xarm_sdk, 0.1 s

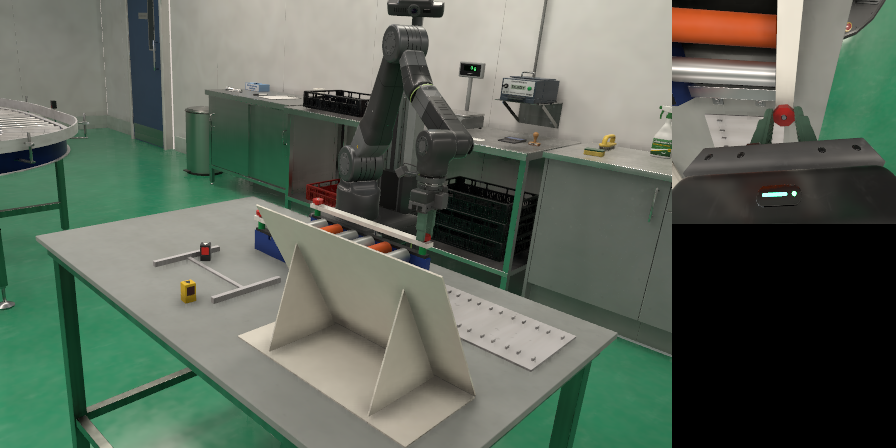R 296 444 116, 0 0 -100, -99 -14 0, 29. Base. Camera 1420 1218 569, -68 -66 -31, -71 71 6
arm.set_servo_cartesian([296.4, 443.7, 115.7, 180.0, -0.1, -82.2])
arm.set_gripper_position(223)
base.move(0.0, 0.0, 0.0)

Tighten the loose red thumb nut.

arm.set_servo_cartesian([296.0, 445.5, 116.1, 180.0, -0.1, -95.2])
arm.set_gripper_position(176)
